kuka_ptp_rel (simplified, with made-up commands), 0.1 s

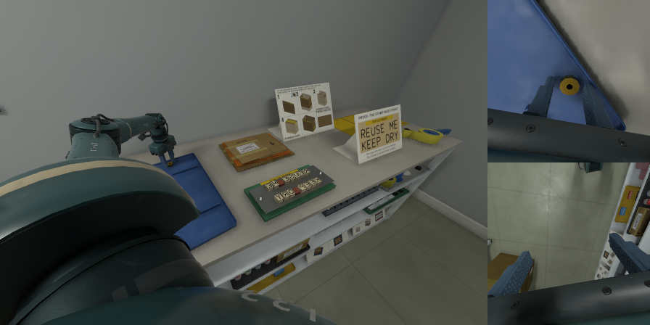R joints -4 110 28 126 -60 96 -137, 306 -329 1148, 0 0 -100, 0 100 0, 110. L joints 54 84 -76 43 -76 73 71, 289 750 887, 0 0 -100, 91 42 0, 40. Torso joints 428. Base. Head 44 38. Camera 91 60 1368, 57 55 -61, 70 -72 0

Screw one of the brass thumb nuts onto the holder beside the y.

R: PTP_REL {A1 0.06, A2 -0.07, A3 -0.02, A4 0.03, A5 -0.03, A6 0.05, A7 0.01}
L: PTP_REL {A1 -0.22, A2 0.24, A3 -0.10, A4 0.45, A5 0.22, A6 -0.24, A7 0.16}
